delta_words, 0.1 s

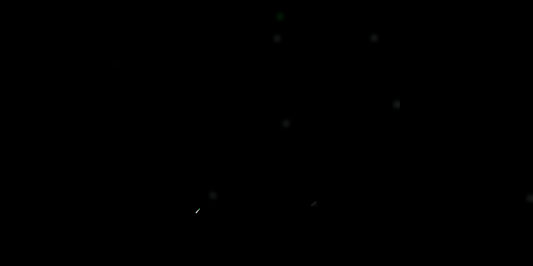R 231 580 1064, -82 18 54, 55 0 84, 120. L -91 748 738, -80 18 58, -19 -98 5, 120. Camera 1786, 0 57 82, 100 0 0

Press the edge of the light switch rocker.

done
